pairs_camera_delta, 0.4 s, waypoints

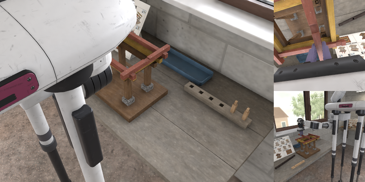R -61 -279 1142, 1 70 71, -69 -51 51, 17. Base. Camera 925, -1 -70 -72

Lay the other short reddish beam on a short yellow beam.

position x=-49 y=-16 z=+47 rotation rx=+0.2 ry=-0.1 rz=+0.4 grip=-17 | base forward=+0 left=+0 turn_left=+0.0
